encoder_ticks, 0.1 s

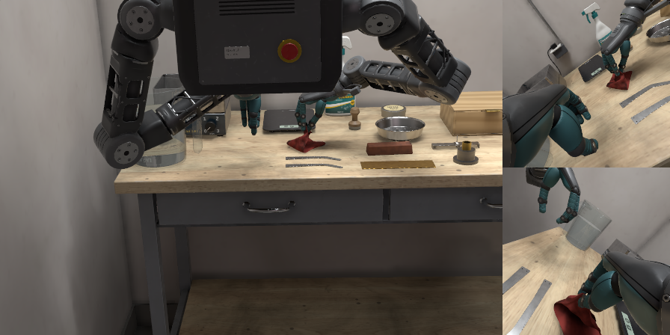R joints 35 39 -52 86 100 -57 -69, 504 -97 974, 1 29 -96, 6 96 29, 0, tips 14 38 125, 21 50 126, 4 49 126, -12 46 122. L joints 5 22 -55 135 -17 -97 55, 344 42 1030, 6 -1 -100, -100 -1 -6, 36, tips 15 -21 124, 21 -72 125, 4 -73 125, -13 -72 121. Torso joints 515. Base. Camera -1494 -72 1622, 93 6 -36, 5 -100 -4
2449,2487,1461,3024,3186,1397,1259,0,14,38,125,21,50,126,4,49,126,-12,46,122,2106,2304,1421,3582,1852,948,2674,36,15,-21,124,21,-72,125,4,-73,125,-13,-72,121,515,0,0,2048

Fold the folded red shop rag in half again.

2457,2465,1473,2960,3227,1344,1170,0,16,56,119,20,39,122,5,42,123,-12,46,122,2106,2304,1421,3582,1852,948,2674,36,15,-21,124,21,-72,125,4,-73,125,-13,-72,122,515,0,0,2048
